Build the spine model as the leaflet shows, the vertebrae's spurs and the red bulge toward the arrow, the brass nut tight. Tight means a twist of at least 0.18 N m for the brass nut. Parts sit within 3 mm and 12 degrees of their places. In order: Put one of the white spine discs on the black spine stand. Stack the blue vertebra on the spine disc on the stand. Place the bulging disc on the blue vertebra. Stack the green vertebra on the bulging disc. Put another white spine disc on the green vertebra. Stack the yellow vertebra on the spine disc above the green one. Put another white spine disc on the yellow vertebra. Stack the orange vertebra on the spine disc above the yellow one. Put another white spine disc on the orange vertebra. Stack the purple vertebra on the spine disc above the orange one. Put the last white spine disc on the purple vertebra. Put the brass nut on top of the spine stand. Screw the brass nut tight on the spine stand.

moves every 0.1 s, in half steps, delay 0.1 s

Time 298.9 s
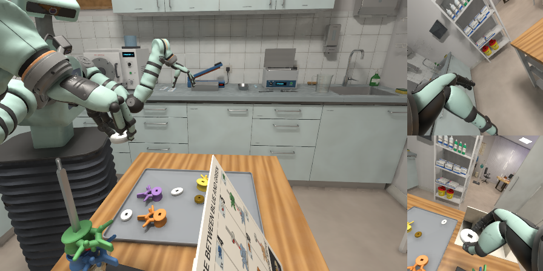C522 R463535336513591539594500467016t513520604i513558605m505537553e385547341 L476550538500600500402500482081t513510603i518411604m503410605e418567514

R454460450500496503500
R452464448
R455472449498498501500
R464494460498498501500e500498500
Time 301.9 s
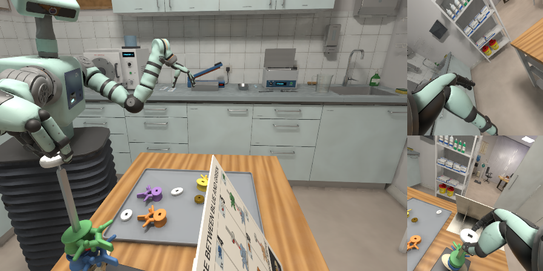C522 R450537319511592539595501470017t513519604i513559605m505537556e381547340 L476550538500600500402500482081t513510603i518411604m503410605e418567514

R497500502
hold
R498500501
R498502501
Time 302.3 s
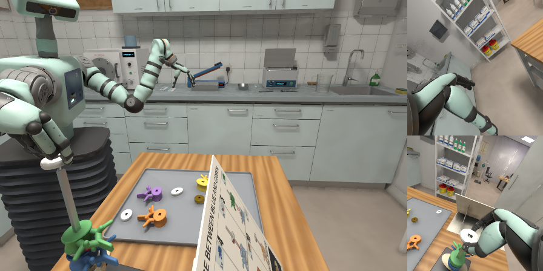C522 R450538319511592539595501470017t513519604i513559605m505537556e381548340 L476550538500600500402500482081t513510603i518411604m503410605e418567514

R497502502
hold
R497498502
hold
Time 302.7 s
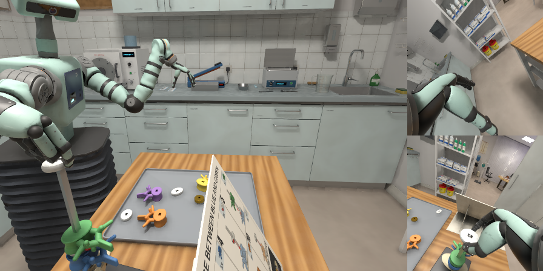C522 R450539319511592539595501470017t513519604i513559605m505537556e381549341 L476550538500600500402500482081t513510603i518411604m503410605e418567514

hold
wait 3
R495496504
hold
hold
